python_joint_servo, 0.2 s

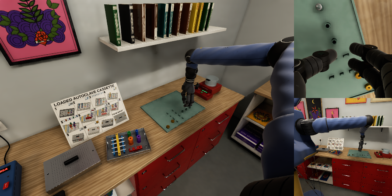R joints 108 61 -125 82 -75 13 -59, 749 -652 117, -6 3 -100, -97 22 7, 20, tips 0 -22 177, 15 20 178, -15 20 178. Torso joints 783. Base. Camera 136 -47 754, 74 -34 -59, -42 -91 0
arm.servo_j([1.882, 1.072, -2.177, 1.429, -1.312, 0.235, -1.022])
arm.gripper.move(0.020)
arm.move_thumb(0.000, -0.022, 0.177)
arm.move_index(0.015, 0.020, 0.178)
arm.move_middle(-0.015, 0.020, 0.178)
torso.move(0.783)
base.move(0.000, 0.000, 0.000)

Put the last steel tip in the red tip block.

arm.servo_j([1.869, 1.055, -2.204, 1.302, -1.292, 0.246, -1.123])
arm.move_index(0.015, 0.021, 0.178)
